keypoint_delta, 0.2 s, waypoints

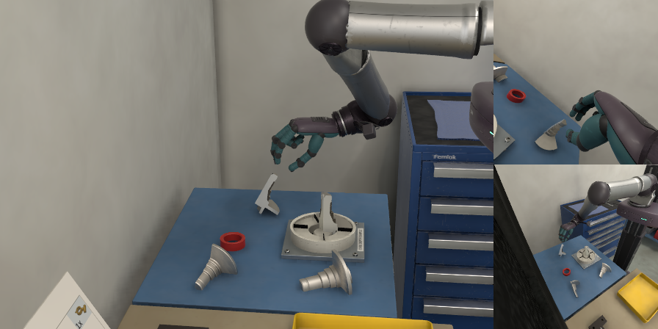R 70 574 1439, -56 83 -3, -83 -56 -5, 24, tips 15 28 124, 24 66 126, 6 66 125, -10 40 67, -22 39 60. Base. Camera 690, -1 37 93, 100 3 0

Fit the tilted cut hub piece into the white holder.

R499501500500500499500500498t500500500i500500500m500499499r500500500l500500500
